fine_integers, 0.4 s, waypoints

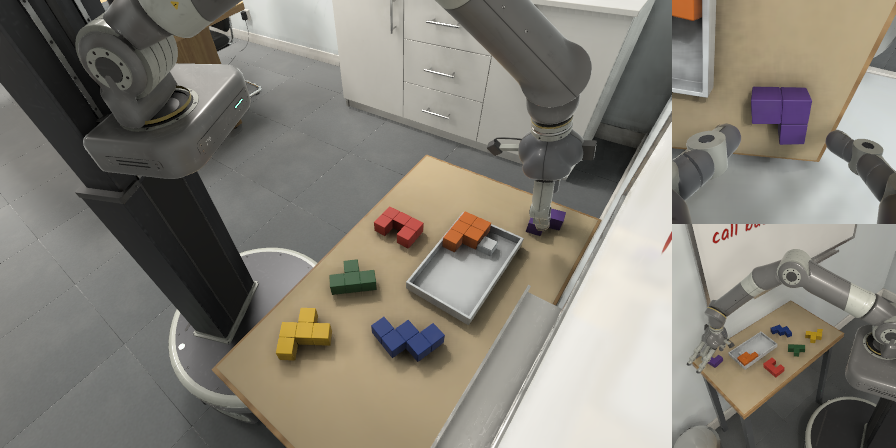R 780 109 71, 23 5 -97, 23 97 11, 74, tips 0 -50 175, 30 125 157, 0 47 178, -30 124 157. Base. Camera 595 -503 646, -28 62 -74, 95 28 -12
77993,10855,7087,3489,28967,1182,7395,0,-4982,17537,3034,12472,15702,0,4744,17772,-3035,12435,15734,0,0,0

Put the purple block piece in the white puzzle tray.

78082,10991,3960,3475,28936,1069,7466,0,-5024,17538,3034,12471,15721,0,4780,17776,-3034,12440,15758,0,0,0
